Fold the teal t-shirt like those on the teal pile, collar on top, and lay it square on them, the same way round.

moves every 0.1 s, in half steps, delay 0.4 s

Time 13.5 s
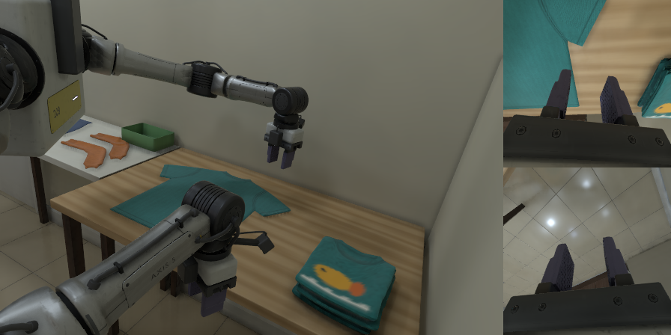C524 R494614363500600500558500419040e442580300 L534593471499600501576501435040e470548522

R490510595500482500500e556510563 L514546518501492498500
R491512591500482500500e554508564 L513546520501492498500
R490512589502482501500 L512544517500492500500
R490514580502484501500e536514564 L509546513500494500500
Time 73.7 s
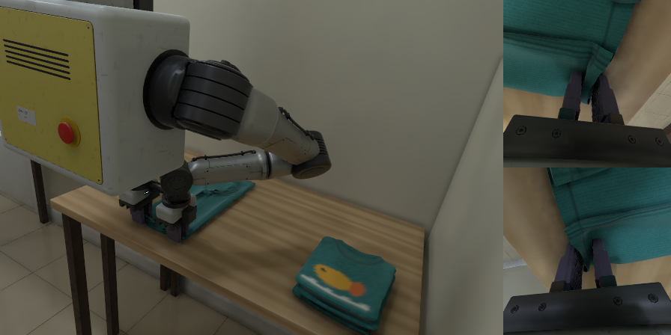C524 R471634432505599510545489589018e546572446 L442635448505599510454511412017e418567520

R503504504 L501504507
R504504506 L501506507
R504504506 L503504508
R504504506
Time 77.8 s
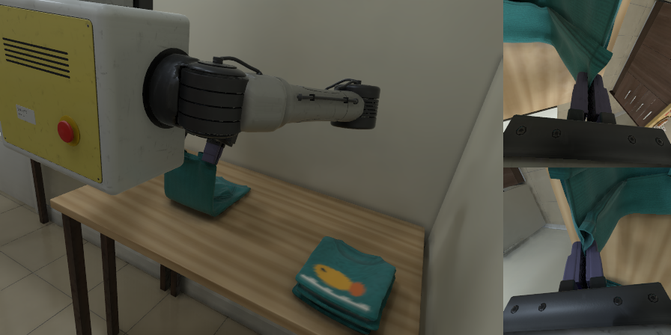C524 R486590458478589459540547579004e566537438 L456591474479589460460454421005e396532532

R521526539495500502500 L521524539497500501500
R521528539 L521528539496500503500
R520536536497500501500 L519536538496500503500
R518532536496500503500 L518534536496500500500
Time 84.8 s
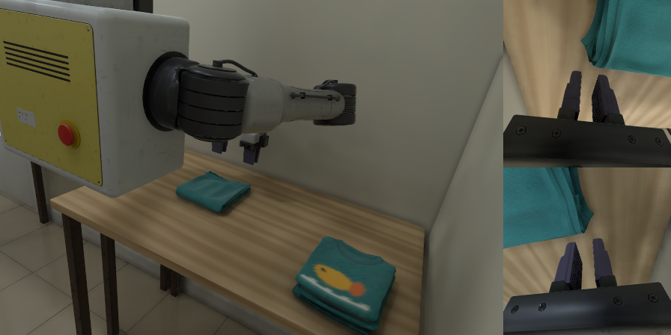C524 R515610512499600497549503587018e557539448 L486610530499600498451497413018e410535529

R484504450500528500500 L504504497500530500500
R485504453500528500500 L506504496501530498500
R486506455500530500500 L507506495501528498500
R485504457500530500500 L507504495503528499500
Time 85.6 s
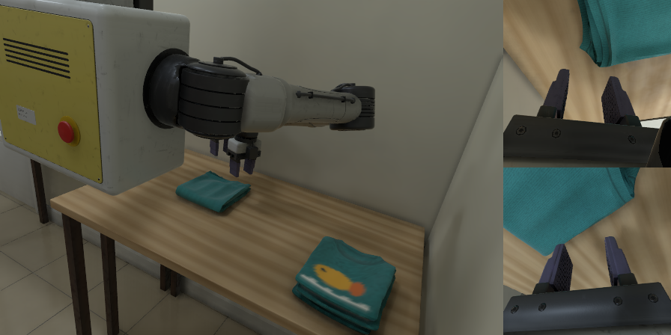C524 R507611490499600499581501559044e565539439 L488612529500600499420500440044e411537529

R489504477498530504500 L511504490500532504500
R488504479499530506500 L515506487499532506500
R487508480501532507500 L519508483501532507500
R487508480501532507500e505510489 L521508479501532507500
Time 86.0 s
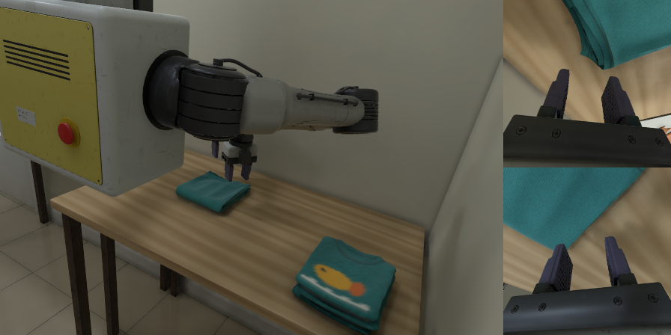C524 R504613482500600500591500541044e566541437 L489613527500600500409500458044e413537528

R489508481499532506500 L525508476501532507500
R488508483499532506500 L527508475499530506500
R488510483501532507500 L529508472499532506500
R487508485501532507500 L531510468500532504500
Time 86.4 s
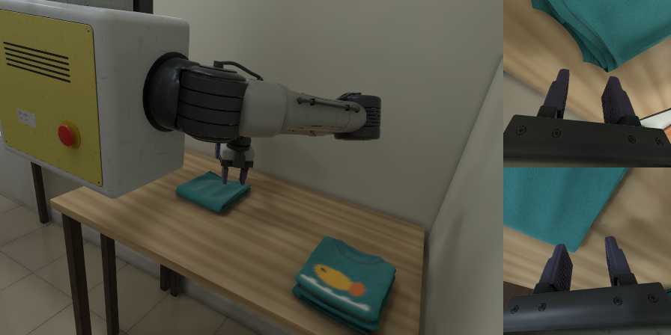C524 R501614478496600500598504519044e568544435 L492614525496600501402496481044e418538527

R489508486501532507500 L535510468502532505500e544502477
R492508489501532507500 L535510468501532507500
R493508492501532507500 L539510465499532506500
R492510494500530509500 L540514464499532506500
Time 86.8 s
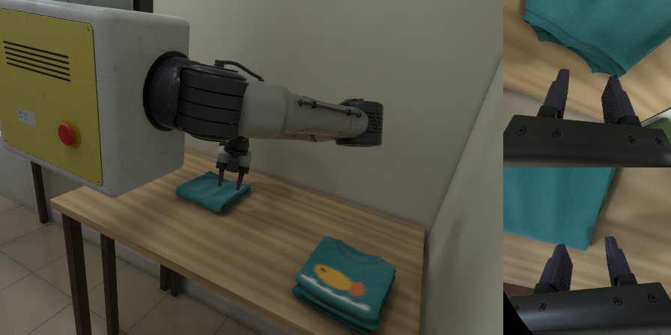C524 R498615474492600502600508496044e569547432 L498616519491600502400491504044e426539524

R490510497500530509500 L542512463501532507500
R492510498499530506500 L539512465502530505500
R496506500501520503500 L525506476501518503500
L508502493
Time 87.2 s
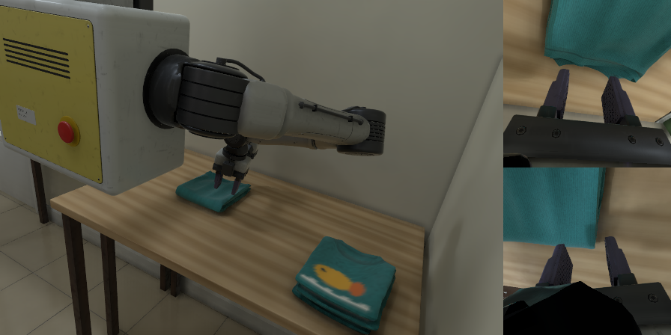C524 R496617472488599505595513473044e570550429 L505618512488599505405487527044e436541518

L499500502500500500500
hold
L503500499
R504500497 L505500498 B500502500
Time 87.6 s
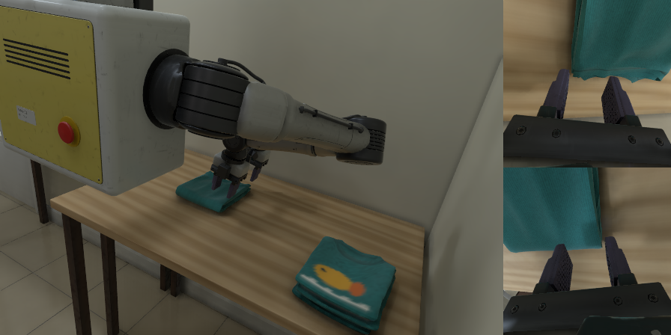C524 R495619472484598508588517455044e570554427 L513620505485599508412483545044e445544512

R509500495 L509500495 B500505500
R513500495 L512500494 B500508500
R515500492 L515500492 B500510500
R521500488 L520500490e521498484 B499512500
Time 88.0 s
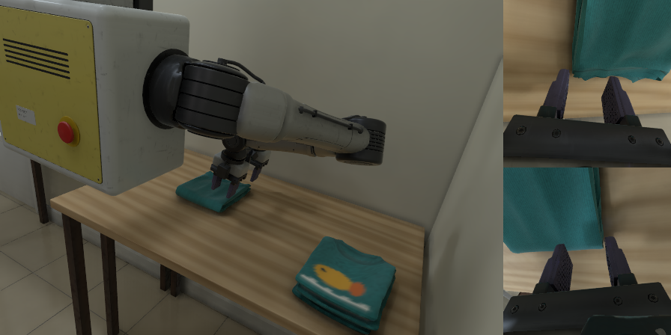C524 R494619472484598508587518455044e570554427 L513620506485599508412483545044e445544512

R524500487 L524500487 B499514500
R525500485 L525500485 B500515500
R526500488 L526500488 B500515500
R525500490e513488477 L526500488 B500514500
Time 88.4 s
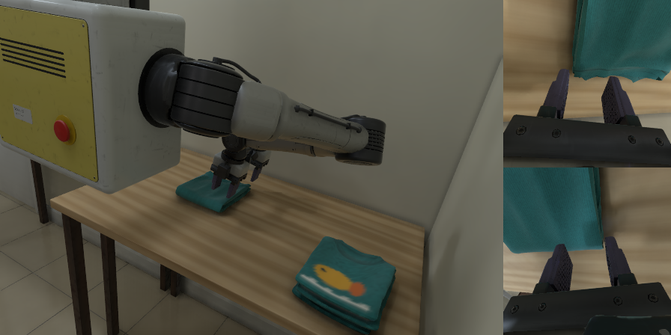C524 R494619472484598508587518455044e569554426 L513620506485599508412483545044e444544511

R522500486 L522500486 B500513500
R520500490 L519500489 B500511500
R515500492 L514500494 B500509500
R509500495 L512500494 B500506500
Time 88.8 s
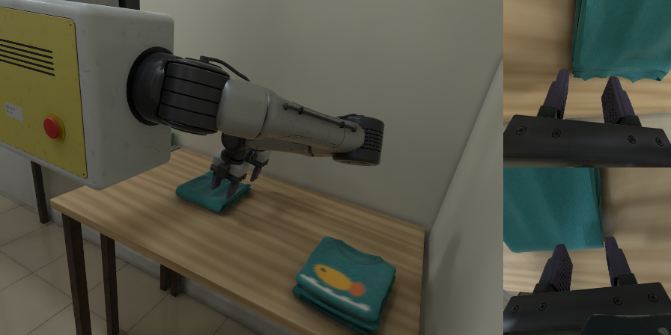C524 R494619472484598508587518455044e567553423 L513620506485599508412483545044e444545510

hold
R503500499
L501500503 B500499499
R499500502 L498500504 B500500497
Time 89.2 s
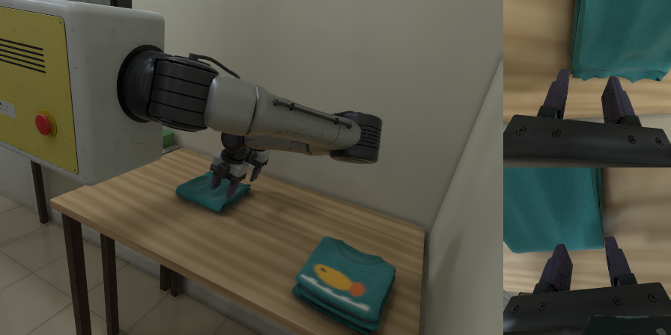C524 R494619472484598508587518455044e564551421 L512620506485599508412483545044e443546508

R496500505500498500500 L495500506500498500500 B500500496
R493500505 L492500507 B500500495
R495500506500498500500 L491500509500498500500 B500500494
R495500506500496500500 L489498508500496500500 B500500493
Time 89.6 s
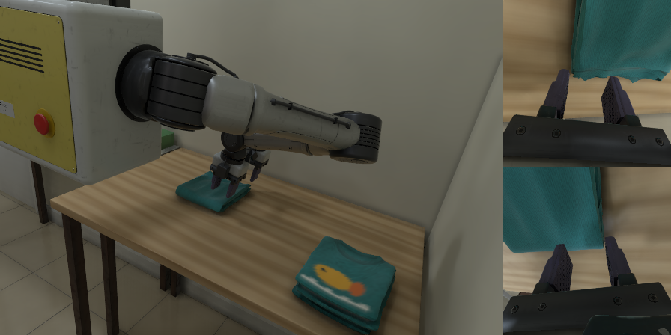C524 R494619472484598508587518455044e564551420 L513620506485599508412483545044e443546508

R493500510 L489500510 B500500492
R490500511500496500500 L486500511500496500500 B500500491
R490500511500496500500 L485500513500496500500 B500500489
R490500511500496500500 L484500515500496500500 B500500488
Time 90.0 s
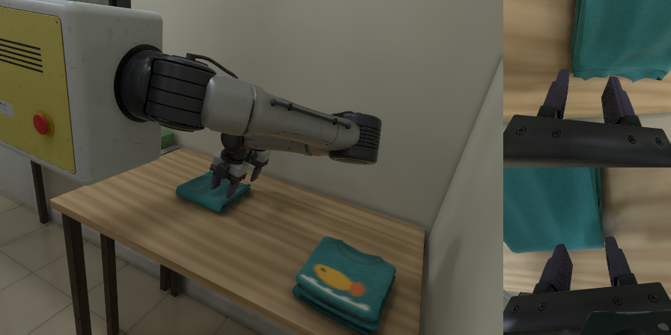C524 R494619472484598508587518454044e564551420 L513620506485599508412483545044e443546509

R489500513500494500500 L484500515500496500500 B500500488
R487500514500494500500 L481500517500494500500 B500500487
R486500515500494500500 L480500519500494500500e482490518 B500500486
R486500515500494500500 L480500519500494500500 B500500484
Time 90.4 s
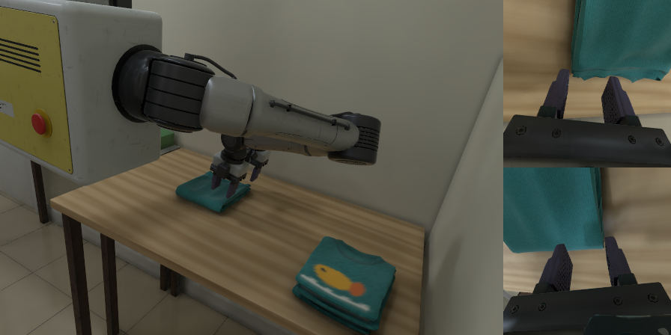C524 R494619472484598508587518455044e563551419 L512620506485599508412483545044e444546511

R486500515500494500500 L477500520500494500500 B500500484
R483500516500494500500 L474500521500492500500 B500500483
R482500518500492500500 L473500523500492500500 B500500482
R481500520500492500500e489496528 L473500525500492500500 B500500481
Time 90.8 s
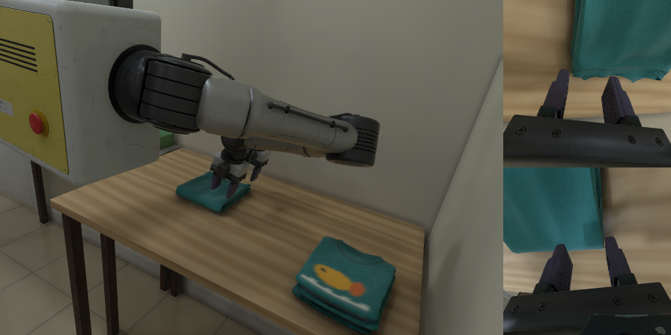C524 R494619472484598508588518455044e562552417 L512620506485599508412483545044e444545514

R481500520500492500500 L473500525500492500500 B500500480
R481500520500492500500 L473500525500492500500 B500500480
R481500522500492500500 L470500525499492502500 B500500479
R479500521500492500500 L469500527499492502500 B500500478
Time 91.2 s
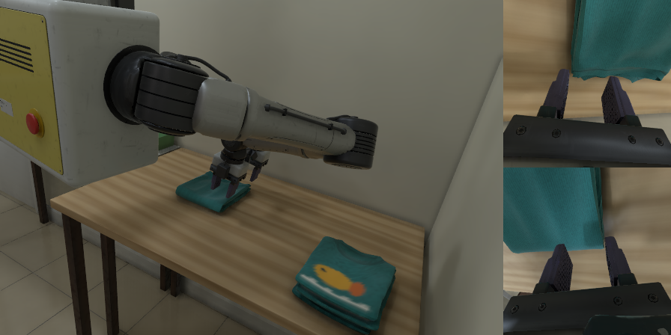C524 R494619472484598508588517455044e560553415 L512620506485599508412483545044e445544517

R478500523500490500500 L469500527500492500500e472490526 B500500477
R478500523500490500500 L468500529500490500500 B500500477
R480498524500490500500 L466500528500490500500 B500500477
R479498525500492500500e485494531 L466498530500490500500 B500500476
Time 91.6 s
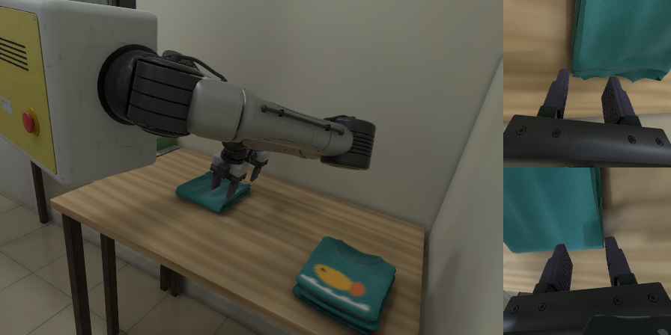C524 R494619472484598508588517455044e558552413 L512620506485599508412483545044e446543521

R477500524500492500500 L466500530500490500500 B500500475
R475502524500490500500 L466500530500490500500 B500500475
R475502524500490500500 L464502529500490500500 B500500475
R477498524500490500500 L465500532500490500500 B500500475
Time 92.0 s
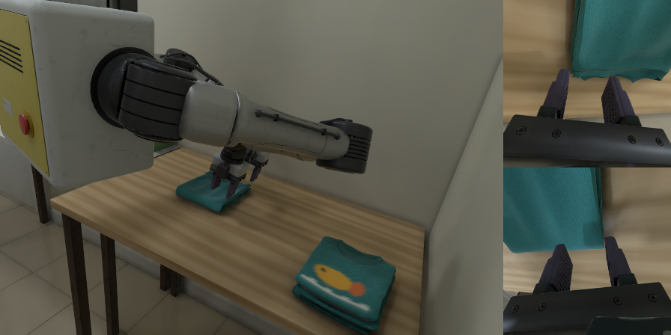C524 R494619472484598508588517455044e556553411 L512620506485599508412483545044e448542525

R476498526500488500500 L464500534500490500500 B500500474
R476500526500490500500 L464500534500490500500 B500500474
R474500525500490500500 L463500531500488500500e467490526 B500500474
R474500525500490500500 L463500531500490500500 B500500474
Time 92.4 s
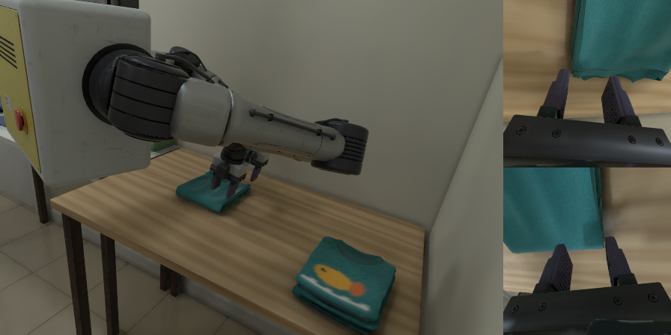C524 R494619472484598508587517455044e552553408 L512620506485599508412483545044e450540529

R476500526502488501500 L463500531500490500500 B500500474
R476500526502490501500 L464500534500490500500 B500500474
R476500526500490500500 L463500531499490502500 B500500474
R474500525500490500500e484496537 L463500531499490502500 B500500474
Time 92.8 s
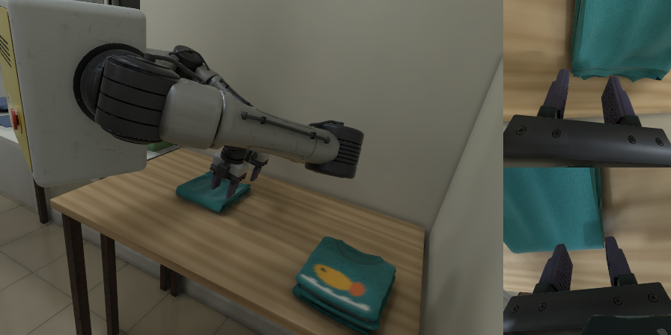C524 R494619472484598507587517455044e549554405 L512620506485599508412483545044e452539533

R474500525500490500500 L465500532500488500500e465490526 B500500474
R477500524500490500500 L465500532500488500500 B500500474
R477500524500490500500 L465498532500490500500 B500500475
R477500524500490500500 L463500531500490500500 B500500475
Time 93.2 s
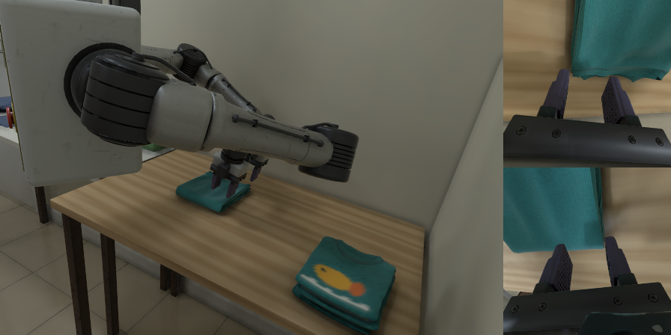C524 R494619472484598508587518455044e545555402 L512620506485599508412483545044e455538536

R476500526500490500500 L464500529500490500500 B500500475
R477500524500490500500 L466500530500490500500 B500500476
R478500523500490500500 L468500529500492500500 B500500476
R478500523500490500500 L468500529500492500500 B500500477
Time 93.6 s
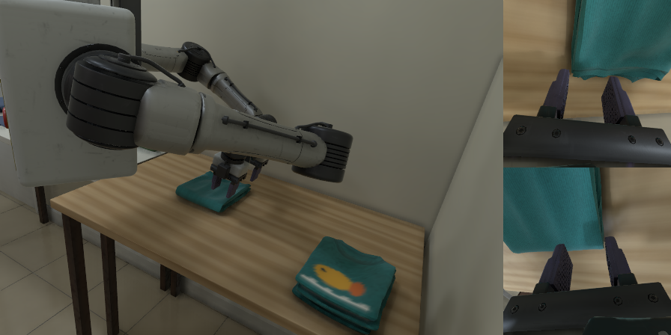C524 R494619472484598508587518455044e542554400 L512620506485599508412483545044e457537539

R478500523500490500500 L469500527500490500500 B500500477
R479500521500492500500 L469500527500490500500e471492519 B500500478
R479500521500492500500 L469500527500492500500 B500500478
R481500522500492500500 L470500525500492500500 B500500479
